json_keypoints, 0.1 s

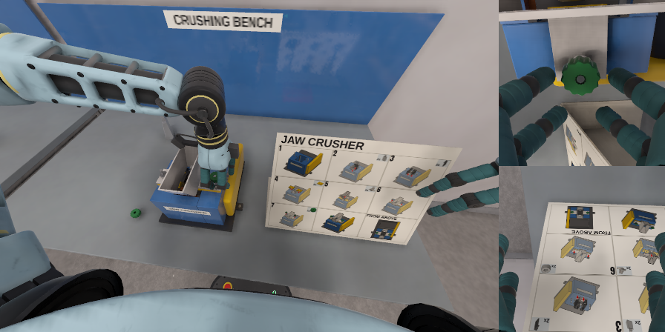R 284 -369 271, 0 0 -100, 0 100 0, 112, tips 19 -66 131, 19 66 131, -19 66 131, -19 -66 131. L 358 97 183, 0 0 -100, 99 -10 0, 41, tips 18 28 131, 19 -29 131, -19 -20 130, -19 20 129. Camera 126 5 542, 60 5 -79, 9 -100 0
{"right": {"points": [283.8, -369.3, 390.7, 283.6, -435.1, 270.6, 283.5, -303.4, 270.7], "thumb": [18.6, -65.9, 131.1], "index": [18.6, 65.7, 131.2], "middle": [-18.6, 65.7, 131.2], "ring": [-18.6, -65.7, 131.2]}, "left": {"points": [357.2, 96.6, 303.3, 387.9, 93.9, 183.4, 327.4, 100.1, 183.2], "thumb": [18.5, 28.2, 130.7], "index": [18.6, -28.8, 131.1], "middle": [-18.6, -20.4, 129.6], "ring": [-18.6, 20.3, 129.4]}}

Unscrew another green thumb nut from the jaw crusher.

{"right": {"points": [283.9, -368.9, 390.7, 283.7, -434.7, 270.7, 283.6, -303.0, 270.7], "thumb": [18.6, -65.8, 131.2]}, "left": {"points": [350.5, 100.5, 302.5, 377.1, 85.4, 182.6, 324.7, 114.9, 182.4], "thumb": [18.7, 28.2, 130.6], "index": [18.6, -27.9, 131.1], "middle": [-18.6, -27.0, 130.6], "ring": [-18.6, 26.9, 130.5]}}
